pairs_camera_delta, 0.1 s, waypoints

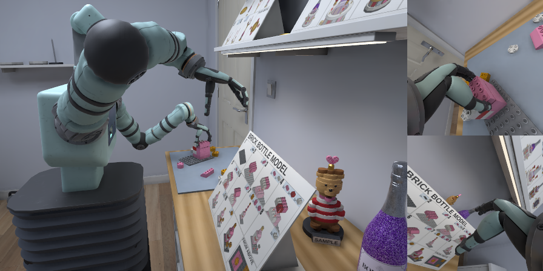R 56 -71 649, 23 97 5, 97 -22 -14, 81, tips 13 -10 103, 18 89 104, 3 89 105. L -1 38 1293, 3 96 28, -80 19 -57, 59, tips 13 -3 104, 17 -74 105, 3 -75 105. Base. Camera 504, -2 -96 -29

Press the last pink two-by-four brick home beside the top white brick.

R: position x=+1 y=+0 z=+0 rotation rx=+0.0 ry=-0.2 rz=+0.2 thumb thumb_x=+0 thumb_y=+0 thumb_z=+0 | L: position x=+0 y=+0 z=+0 rotation rx=+0.0 ry=-0.5 rz=-0.2 grip=-15 thumb thumb_x=+0 thumb_y=-7 thumb_z=+0 index index_x=-1 index_y=+4 index_z=+0 middle middle_x=+1 middle_y=+3 middle_z=+0 | base forward=+0 left=+0 turn_left=+0.0
